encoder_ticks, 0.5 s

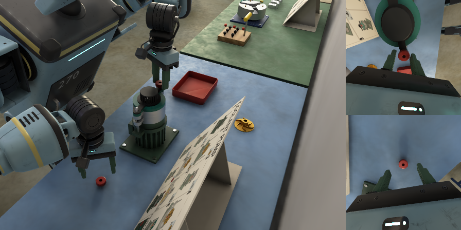R joints 114 62 -85 133 -93 91 120, 382 -249 60, 1 1 -100, -75 -66 -1, 70. L joints 158 19 -109 108 124 -76 145, 414 43 201, -1 -1 -100, -92 40 1, 38. Torso joints 368. Base. Camera 793 -614 707, -34 68 -65, 88 47 3
3344,2752,1076,3564,991,3082,3414,70,3840,2269,808,3280,3455,1188,3700,38,368,0,0,2048

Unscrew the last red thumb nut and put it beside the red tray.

3346,2752,1078,3565,994,3084,3414,70,3775,2287,886,3281,3402,1126,3471,37,366,0,0,2048
